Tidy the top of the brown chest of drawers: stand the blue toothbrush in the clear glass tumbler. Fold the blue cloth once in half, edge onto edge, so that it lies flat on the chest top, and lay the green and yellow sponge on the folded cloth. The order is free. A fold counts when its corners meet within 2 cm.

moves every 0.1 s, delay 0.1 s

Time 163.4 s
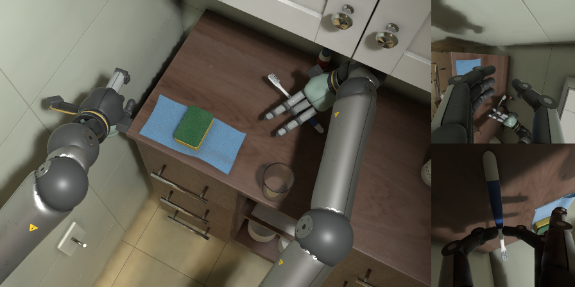C568 R547769380442580513441470425005t500483628i523589640m500506631r477584642e556717283 L456719364515563576530423557028t500524645i523478647m500478646r477478646e399700257

R488470469505509517500i500501499m500492495r500496502
R489474473505508513500t500505498r500495502
R490477476506506511500i500499500r500496502e530518463
R490478477507506510500t500503499i500502499m500495497r500499501e529525466
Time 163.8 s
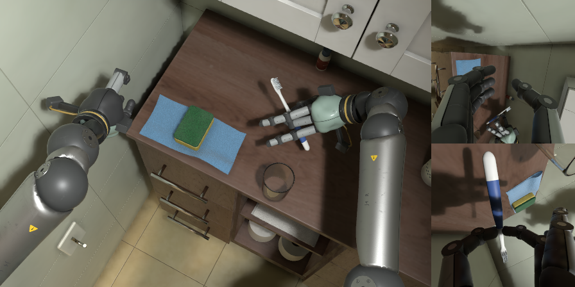C568 R542756368427563528440462430005t500483629i523588641m500506631r477581643e572721263 L456719363515563576530423557028t500524645i523478647m500478646r477478646e399701257

R492481480507505508500i500505496r500503499
R493484482508504506500i500507495r500505497
R493486484508504505500r500505497
R493486485507504505500i500506496r500505497
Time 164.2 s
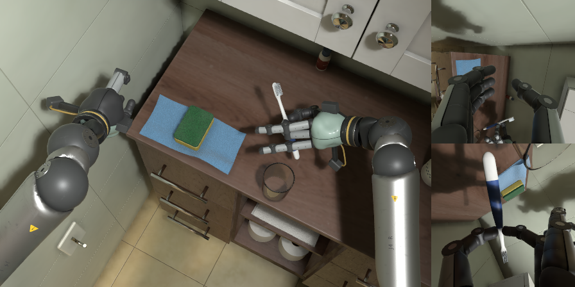C568 R539749361423550541439463430005t500483629i523588641m500506631r477583643e582733250 L456719363515563576530423557028t500524645i523478647m500478646r477478646e399701257

R493486485507504506500e512525480
R493487485508504506500e510522476
R494487485510503505500e508519475
R494488485510503505500e506517475
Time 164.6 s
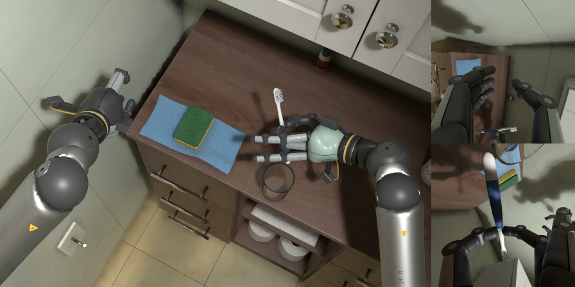C568 R537744355423538551437465430005t500483629i523593637m500506631r477587640e586743240 L456719364515563576530423557028t500524645i523478647m500478646r477478646e399701257

R494489486510504505500e505515472
R493489485512504506500e503515471
R493488483515504507500
R493489483515504507500
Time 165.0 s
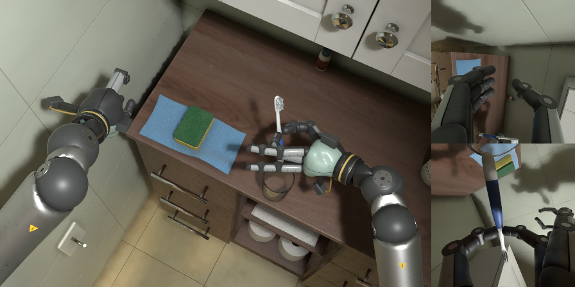C568 R535739349423522561436472429005t500483629i523593637m500506631r477587640e588750227 L456719364515563576530423557028t500524645i523478647m500478646r477478646e399701257

R495492488512503506500
R497496493507502504500
R498498497503501501500
R499499499501500500500
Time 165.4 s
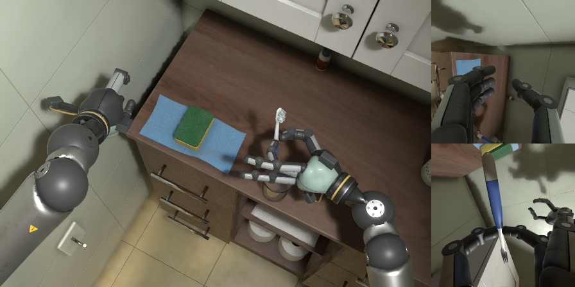C568 R533737345425507566434478428005t500483629i523594637m500506631r477587640e588755221 L456719363515563576530423557028t500524645i523478647m500478646r477478646e399701257

Rt500503498i500501499m500496498
hold
R499499498
R500500496
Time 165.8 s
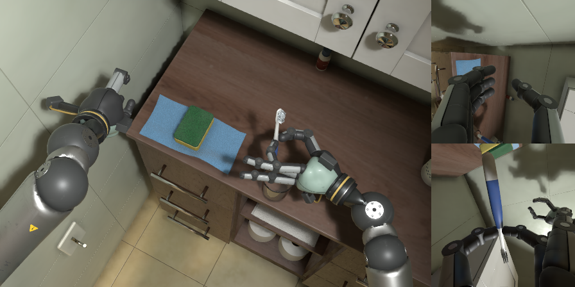C568 R533737345425507566434479428005t500483629i523592638m500506631r477587640e588755221 L456719364515563576530423557028t500524645i523478647m500478646r477478646e399701257

R501502494
R502506492
R502511491
R502515491
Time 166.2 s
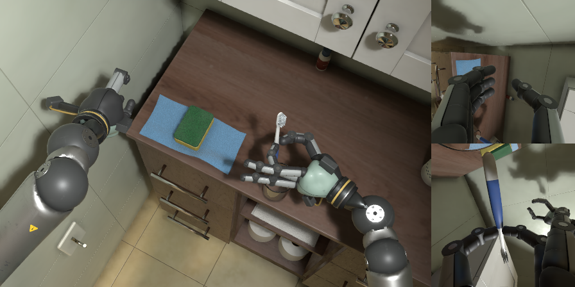C568 R534739343425507566434479428005t500483629i523591638m500506631r477587640e587756217 L456719363515563576530423557028t500524645i523478647m500478646r477478646e399701257

R501518491
R501522492
R501523494
R500523495
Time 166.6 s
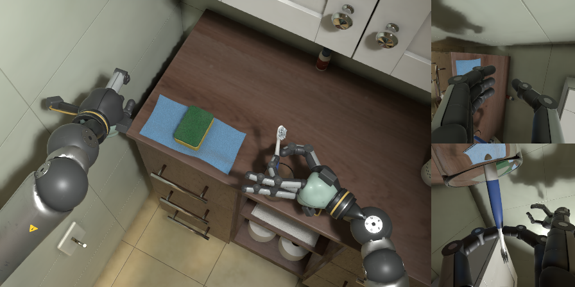C568 R535748340425507566434479428005t500483629i523591638m500506631r477587640e586757213 L456719363515563576530423557028t500524645i523478647m500478646r477478646e399701257

R500521495
R500519495
R500515496
R500510497
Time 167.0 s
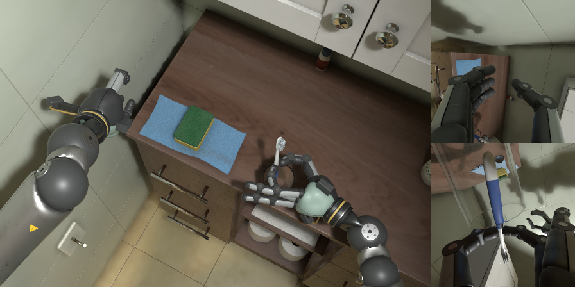C568 R535757338425507566434479428005t500483629i523591638m500506631r477587640e586758210 L456719363515563576530423557028t500524645i523478647m500478646r477478646e399701257

R500505498
R499502498
hold
hold
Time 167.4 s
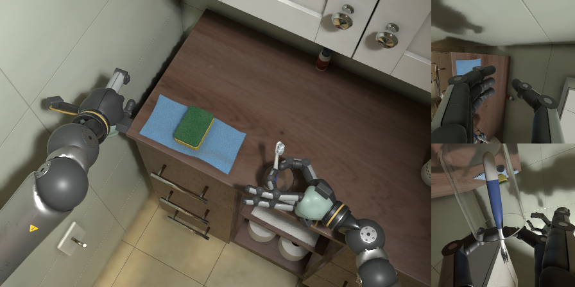C568 R535760338425507566434479428005t500483629i523591638m500506631r477587640e586758210 L456719363515563576530423557028t500524645i523478647m500478646r477478646e399701257

Rm500497498
Rt500501499i500501499m500499499
Rt500499500i500501500m500501500
hold
Ri500501499m500501500
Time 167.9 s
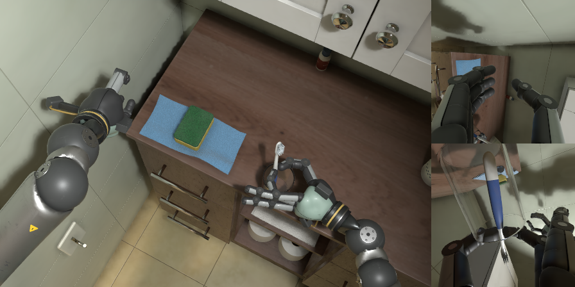C568 R535760338425507566434479428006t500483628i523590639m500506631r477587640e586758210 L456719363515563576530423557028t500524645i523478647m500478646r477478646e399701257

Rt500498500i500503498m500503500r500503498
Rt500495500i500507495m500509499r500509494
Rt500492501i500509493m500512500r500511493
Rt500492502m500512500r500510493
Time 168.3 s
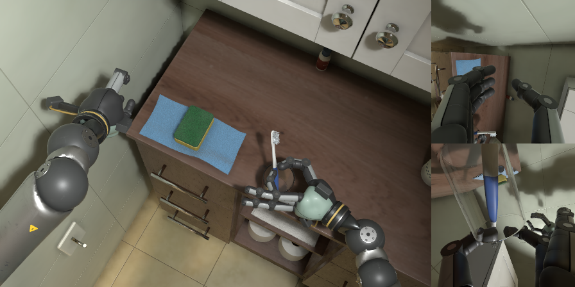C568 R535760338425507566434479428013t500480628i523595636m500511631r477592637e586758210 L456719363515563576530423557028t500524645i523478647m500478646r477478646e399701257

Rt500495501i500505496r500507494
Rt500498500i500504496r500504496
Rt500501499i500503497
Rt500502500r500502498
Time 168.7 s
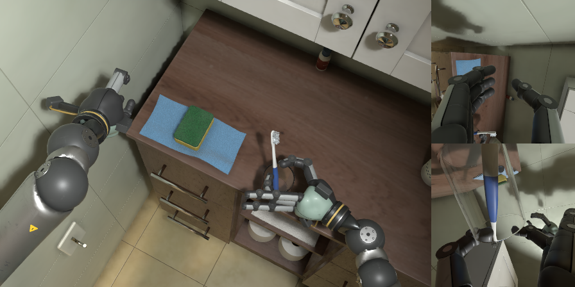C568 R535760338425507566434479428028t500475629i523601631m500521631r477598633e586758210 L456719363515563576530423557028t500524645i523478647m500478646r477478646e399701257

R501497498
R504495495
R508491492t500501500r500503498
R511488488
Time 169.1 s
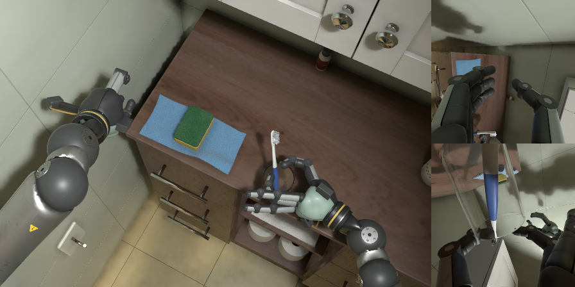C568 R537759337425507566434479428027t500477629i523602629m500521631r477596635e585758208 L456719364515563576530423557028t500524645i523478647m500478646r477478646e399701257

R515484484r500504497
R520480481r500505496
R523478479
R524478477
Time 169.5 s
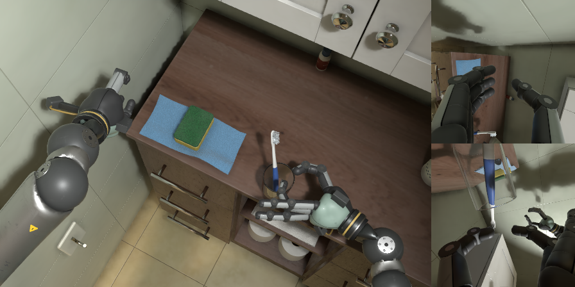C568 R544751330426507566434479428027t500477629i523602629m500521631r477601631e583757201 L456719363515563576530423557028t500524645i523478647m500478646r477478646e399701257

R523479478
R519481482
R514486486
R509491490
